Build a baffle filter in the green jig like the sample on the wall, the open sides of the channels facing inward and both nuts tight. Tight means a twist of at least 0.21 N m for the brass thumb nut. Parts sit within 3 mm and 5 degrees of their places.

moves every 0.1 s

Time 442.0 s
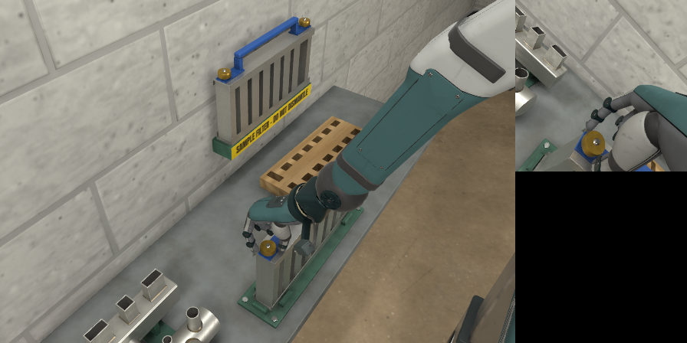C542 R509659378500600500418500558011t499529625i532565625m507544568e571530339

Rt507513499i494487497
Rt511514498i492486496m500500501
Rt512508499i493490497
hold
Rt513508499i493490496
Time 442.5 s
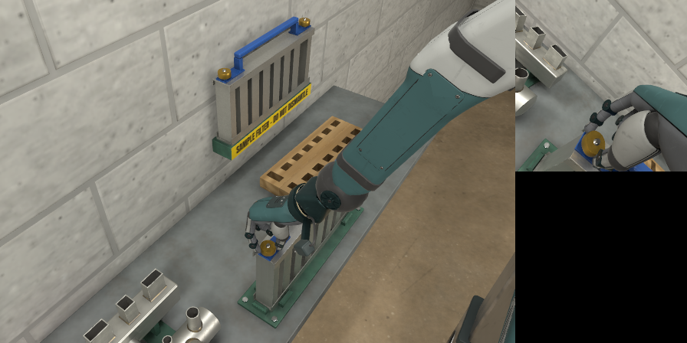C542 R509659378500600500418500558004t501533624i530560625m507544569e571530339

Rt514509498i492490496
Rt515509497i492490495
Rt516510497i493490496
Rt515512497i493489496
Rt514513496i494488496m500500501
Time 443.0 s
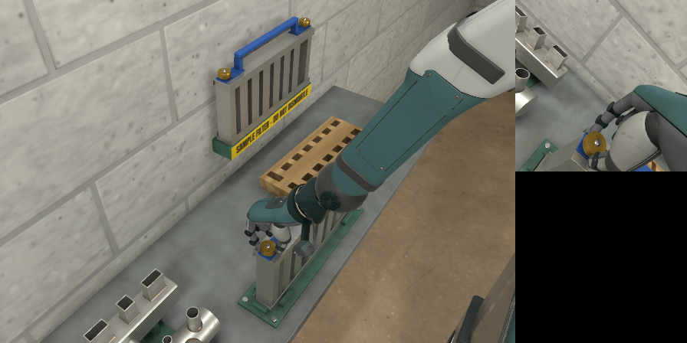C542 R509659378500600500418500558009t506530624i521564625m507544569e570530339

Rt514513496i496488496
Rt510497500i496503500
Rt510495500i498506500
Rt507495500i498506500
Rt497498500i504503500
